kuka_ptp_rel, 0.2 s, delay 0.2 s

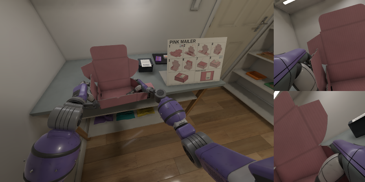R joints 54 13 -14 72 97 -35 -13, 643 -46 805, 19 94 -29, 96 -12 25, 96, tips 20 -12 123, 21 109 123, 4 107 125, -13 107 122. L joints 39 16 -16 128 -8 -66 47, 555 142 873, 55 -21 -81, -82 -31 -48, 96, tips 11 16 121, 21 -107 124, 4 -106 125, -12 -107 122. Torso joints 350. Base. Head -11 46. Camera 186 -15 1231, 68 -14 -72, -20 -98 0

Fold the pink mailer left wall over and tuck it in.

R: SET_thumb({thumb_x -1.0, thumb_y 0.9, thumb_z 0.1})
R: SET_index({index_x 0.8, index_y -1.1, index_z 1.2})
L: PTP_REL {A1 -0.03, A2 -0.07, A3 -0.06, A4 0.08, A5 -0.10, A6 -0.08, A7 0.00}
L: GRIP(89.6)
L: SET_thumb({thumb_x -0.5, thumb_y -1.3, thumb_z 0.1})
L: SET_index({index_x -0.8, index_y 1.0, index_z -0.2})
